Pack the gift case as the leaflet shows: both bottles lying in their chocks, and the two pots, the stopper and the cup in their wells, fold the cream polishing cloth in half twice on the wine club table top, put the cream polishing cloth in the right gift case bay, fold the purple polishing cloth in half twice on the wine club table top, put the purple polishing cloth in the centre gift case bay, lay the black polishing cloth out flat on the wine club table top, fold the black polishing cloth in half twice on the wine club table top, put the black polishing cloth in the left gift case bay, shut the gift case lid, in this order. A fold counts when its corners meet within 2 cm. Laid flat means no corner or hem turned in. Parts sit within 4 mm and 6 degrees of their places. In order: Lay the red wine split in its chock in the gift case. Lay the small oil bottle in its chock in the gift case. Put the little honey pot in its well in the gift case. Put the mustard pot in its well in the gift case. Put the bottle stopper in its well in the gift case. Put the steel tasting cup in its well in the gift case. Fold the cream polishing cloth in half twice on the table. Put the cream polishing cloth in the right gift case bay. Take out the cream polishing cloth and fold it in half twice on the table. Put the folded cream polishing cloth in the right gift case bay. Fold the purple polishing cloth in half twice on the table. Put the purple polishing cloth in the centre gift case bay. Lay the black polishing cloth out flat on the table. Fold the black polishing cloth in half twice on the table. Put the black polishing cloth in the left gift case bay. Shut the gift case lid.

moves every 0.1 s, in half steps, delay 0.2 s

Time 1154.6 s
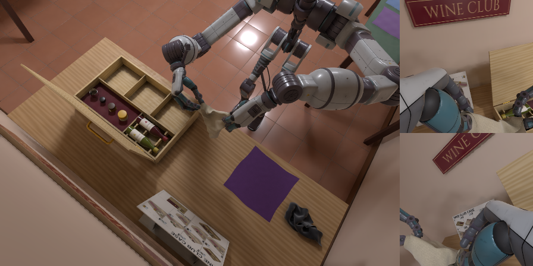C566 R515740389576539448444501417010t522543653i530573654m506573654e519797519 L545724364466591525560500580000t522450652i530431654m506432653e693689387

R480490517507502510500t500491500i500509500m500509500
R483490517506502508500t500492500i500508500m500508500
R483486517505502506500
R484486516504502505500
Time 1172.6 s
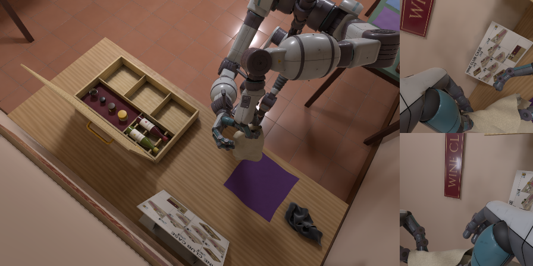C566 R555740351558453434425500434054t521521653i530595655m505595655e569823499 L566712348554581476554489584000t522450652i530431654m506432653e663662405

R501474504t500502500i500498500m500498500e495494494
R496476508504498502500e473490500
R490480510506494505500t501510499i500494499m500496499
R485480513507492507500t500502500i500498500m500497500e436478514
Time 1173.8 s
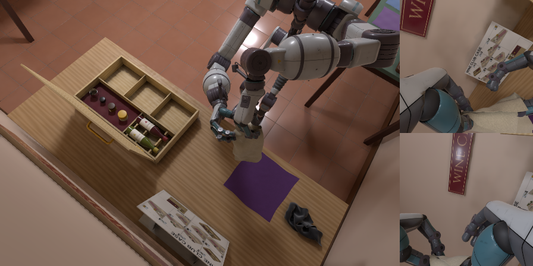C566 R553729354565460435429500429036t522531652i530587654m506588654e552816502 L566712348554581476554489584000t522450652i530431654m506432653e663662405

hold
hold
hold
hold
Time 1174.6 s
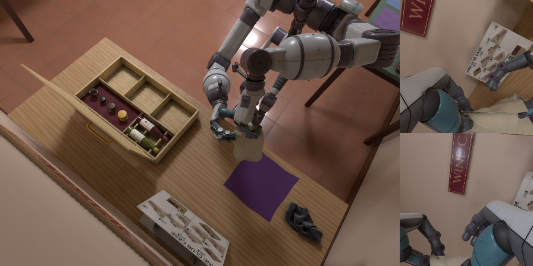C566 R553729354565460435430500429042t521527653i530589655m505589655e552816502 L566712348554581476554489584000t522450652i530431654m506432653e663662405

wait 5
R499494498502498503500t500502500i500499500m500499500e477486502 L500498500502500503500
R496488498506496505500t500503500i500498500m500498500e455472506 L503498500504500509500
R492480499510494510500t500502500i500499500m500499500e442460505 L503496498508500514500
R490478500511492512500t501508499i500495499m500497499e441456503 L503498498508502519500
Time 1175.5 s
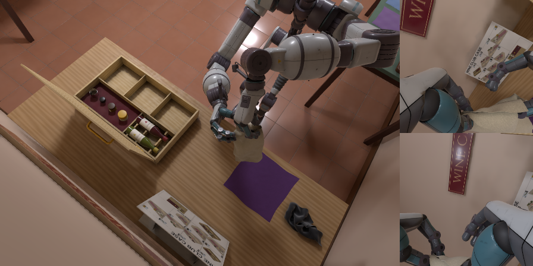C566 R553729354566461435430500429042t521527653i530589655m505589655e550815502 L566712348553582477554489584000t522450652i530431654m506432653e664662405

R490474497512490513500t500501500i500499500m500498500e441452500 L503498498510502520500
R489476495512492513500t500504500i500496500m500495500e443450499 L505500496511502522500
R490476497512492513500t499503500i500497500m500495500e447450499 L503500498511502522500
R490476500513494515500i500496500m500495500e454450498 L503500498511502522500
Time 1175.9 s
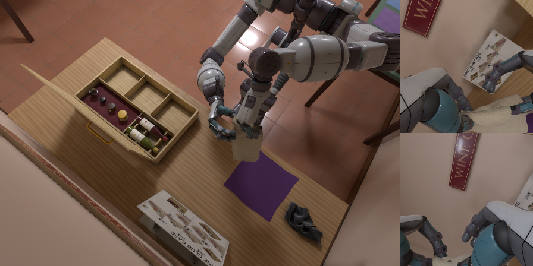C566 R551725354572471437434500425033t522532653i530585654m505586654e539807502 L566711348543588481556491583000t522450652i530431654m506432653e670664402

R490474500513494518500t500504500i500496500m500496500 L506498498512500523500
R492474499513494518500t500504500i500496500m500496500 L504498499512500523500
R492474499513494518500i500496500 L506498498512502523500
R493474500513496515500t500504499i500497499m500498499 L503498498512502523500
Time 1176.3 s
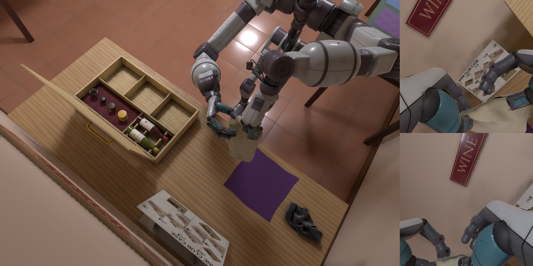C566 R550721353577484438437500422026t521535653i530582654m506580655e529796502 L566712347528595488558493581000t522450652i530431654m506432653e678667399

R493480500509498513500t501515496i500491497m500494498 L503498498511500519500
R496488501507498510500t500501500i500499500m500499500 L502502499507500513500
R497492500t501504499i500498500m500499500
Rt501510497i499494499m501497499 L500500500502500503500
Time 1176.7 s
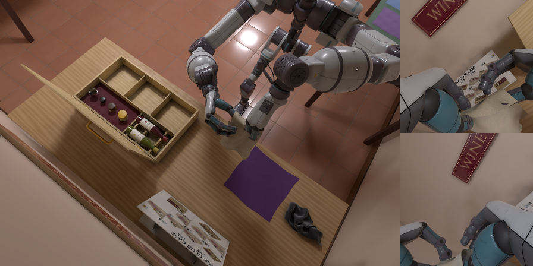C566 R549716353580497440440500420015t521541652i530576653m506577654e523787501 L566711347513599495559496581000t522450652i530431654m506432653e686671395

Rt500496501i500501501m500501501 L498498501501500502500
Rt500497501i500502500m500500501
Rt500499501i501500500m500499500
Rt499495501i500502501m500501500
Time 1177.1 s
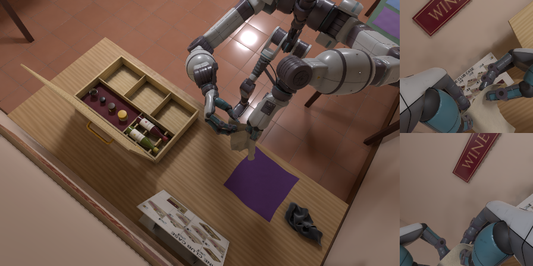C566 R548716353580500440440500420002t522550650i529571653m506574653e522785500 L566712348510599497559496580000t522450652i530431654m506432653e688672394

Rt499496501 L500500500
hold
hold
hold
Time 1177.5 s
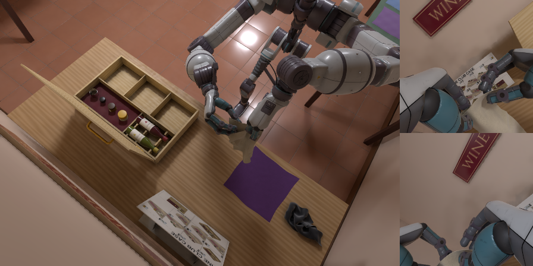C566 R548716353580500440440500420013t522542652i530575654m506575654e522785500 L566711347510599497559497580000t522450652i530431654m506432653e688672395

hold
hold
hold
hold
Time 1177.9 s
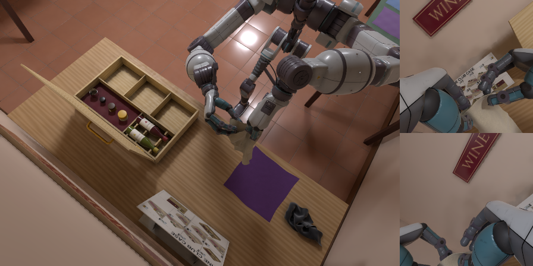C566 R548716353580500440440500420015t521540653i530576655m506576654e522785500 L566712347510599497559497580000t522450652i530431654m506432653e688672395

hold
hold
hold
hold
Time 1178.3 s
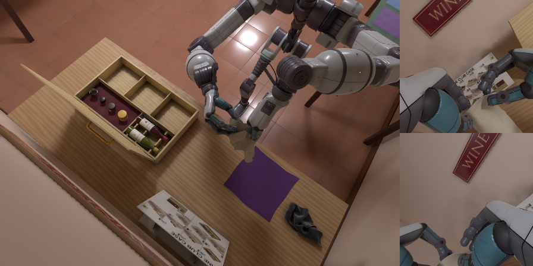C566 R548716353580500440440500420015t521540653i530576655m506576654e522785500 L566712347510599497559497580000t522450652i530431654m506432653e688672395

hold
hold
hold
hold
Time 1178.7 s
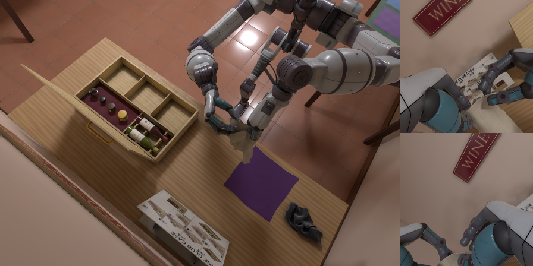C566 R548716353580500440440500420015t521540653i530576655m506576654e522785500 L566712347510599497559497580000t522450652i530431654m506432653e688672395

hold
hold
hold
hold
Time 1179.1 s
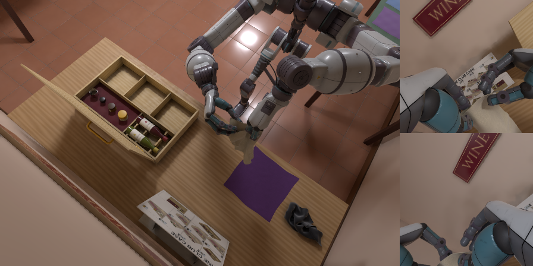C566 R548716353580500440440500420015t521540653i530576655m506576654e522785500 L566712347510599497559497580000t522450652i530431654m506432653e688672395

hold
hold
hold
hold
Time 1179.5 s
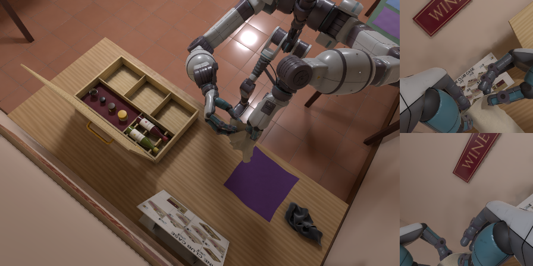C566 R548716353580500440440500420015t521540653i530576655m506576654e522785500 L566712347510599497559497580000t522450652i530431654m506432653e688672395

hold
hold
hold
hold
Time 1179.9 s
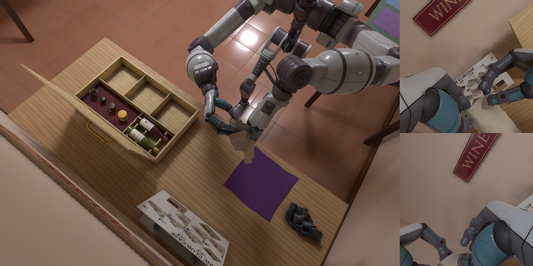C566 R548716353580500440440500420015t521540653i530576655m506576654e522785500 L566712347510599497559497580000t522450652i530431654m506432653e688672395

hold
hold
hold
Rt500499500m500501500
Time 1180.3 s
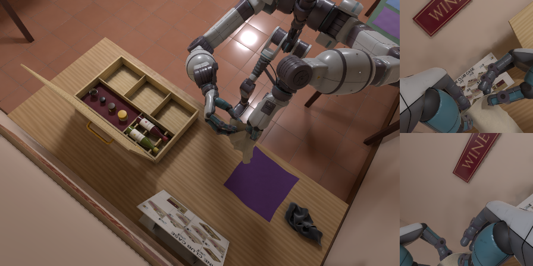C566 R548716353580500440440500420015t521540653i530576655m506576654e522785500 L566712347510599497559497580000t522450652i530431654m506432653e688672395

R496502498t500497500i500503500m500503500
R495502496t500498500i500502500m500502500 L500500500499500498500
R493502493t500495500i500505500m500505500
R490500490t500498500i500502500m500502500 L500500500499500498500
